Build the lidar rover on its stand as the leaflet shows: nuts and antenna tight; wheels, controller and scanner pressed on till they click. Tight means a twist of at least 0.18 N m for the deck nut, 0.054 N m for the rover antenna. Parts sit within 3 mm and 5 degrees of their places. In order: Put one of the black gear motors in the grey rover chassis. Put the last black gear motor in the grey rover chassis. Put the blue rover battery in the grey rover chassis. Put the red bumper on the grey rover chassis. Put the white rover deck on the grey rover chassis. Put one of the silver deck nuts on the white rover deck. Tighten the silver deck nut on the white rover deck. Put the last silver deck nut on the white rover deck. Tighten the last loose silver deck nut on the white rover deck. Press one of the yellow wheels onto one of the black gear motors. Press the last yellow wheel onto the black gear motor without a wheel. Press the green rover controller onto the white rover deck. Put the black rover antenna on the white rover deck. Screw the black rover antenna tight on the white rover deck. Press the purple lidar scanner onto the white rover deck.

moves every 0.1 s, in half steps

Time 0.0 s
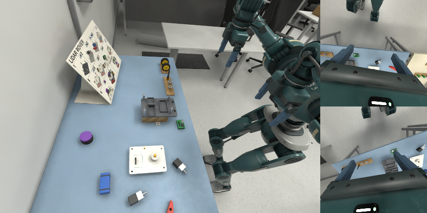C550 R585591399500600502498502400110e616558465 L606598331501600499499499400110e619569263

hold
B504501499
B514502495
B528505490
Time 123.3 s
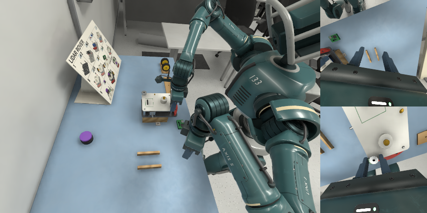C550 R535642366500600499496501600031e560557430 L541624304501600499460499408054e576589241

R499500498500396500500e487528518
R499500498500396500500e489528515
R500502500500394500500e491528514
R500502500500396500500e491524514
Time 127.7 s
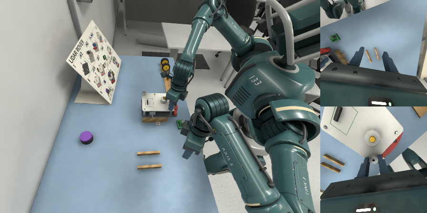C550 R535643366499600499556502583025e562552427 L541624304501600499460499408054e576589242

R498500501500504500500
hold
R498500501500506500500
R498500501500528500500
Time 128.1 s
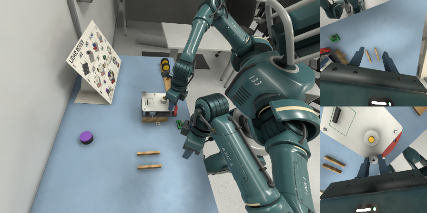C550 R535643366499600499558502581025e562552427 L541624304501600499460499408054e576589242

R500500500500548500500
R499500498500538500500
hold
hold
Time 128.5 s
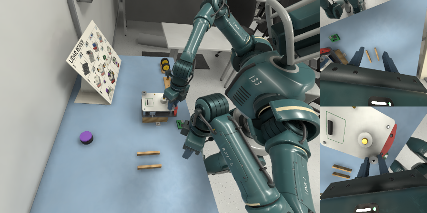C550 R534643367499600499575502566024e563551425 L541624304501600499460499408054e576589242

R500500500500502500515
R500500500500502500510
R500500500500500500500
hold
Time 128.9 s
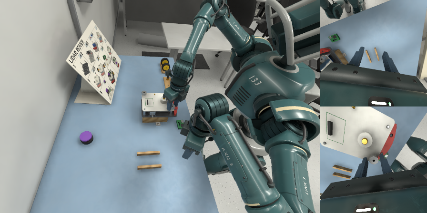C550 R534643366499600499576502565034e563551425 L541624304501600499460499408054e576589242

hold
hold
R501478502
R500456506500496500500
R499448526500484500500
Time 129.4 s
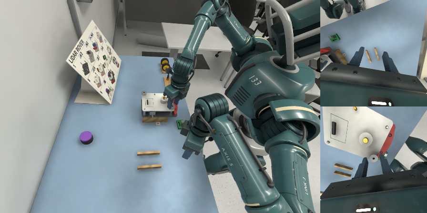C550 R534638367499600499575502566034e565549427 L541624304501600499460499408054e576589242

R500454551500472500540
R500464577500456500500
R501476596500444500500e523498592
R500488607500438500500e525508600
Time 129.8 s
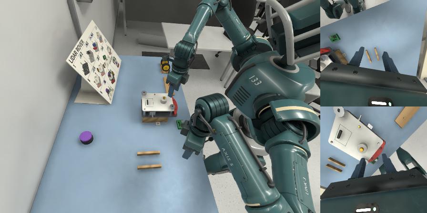C550 R534630382499600498552502585052e569547443 L541624304501600499460499408054e576589242

R499498610500438500500e528518601
R497506610502438499500e530528596
R496508607502438499500e534532588
R498508606502436499500e537536584
